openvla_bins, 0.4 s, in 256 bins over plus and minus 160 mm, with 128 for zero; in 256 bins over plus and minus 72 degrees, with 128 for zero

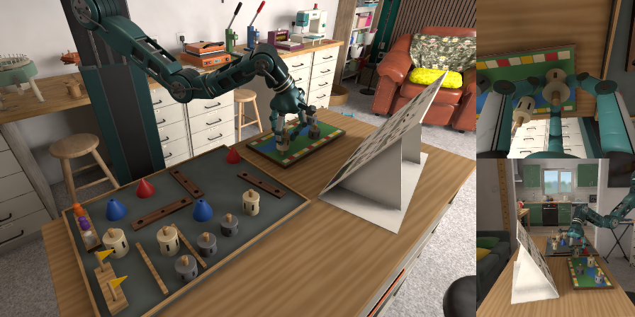R 142 -67 797, 2 83 56, -100 4 -3, 34, tips 0 -25 152, 23 13 152, -22 13 152. Base. Camera 470, -2 -83 -56

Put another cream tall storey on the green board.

128 134 133 128 128 128 34 128 128 128 128 128 128 128 128 128 128 128 128
